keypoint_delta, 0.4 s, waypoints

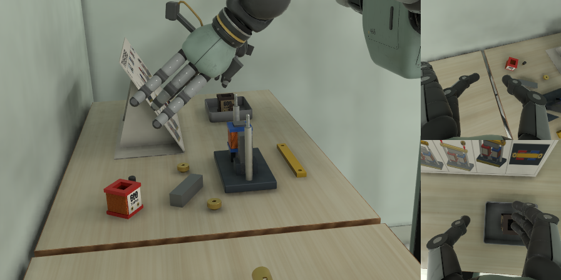R 18 379 1594, -42 90 -9, -23 -2 97, 78, tips 0 -48 144, 23 47 147, 0 47 147, -23 47 146. L -84 222 820, -70 70 18, 24 -1 97, 41, tips 0 30 144, 23 -101 130, 0 -29 146, -23 -102 130. Base. Camera 517, -2 34 94, 100 5 0

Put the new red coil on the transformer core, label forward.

R453464365537501481487502471t500500500i500500500m500500500r500501500 L500500499501501505499501496t500500500i500499499m500499500r500500500
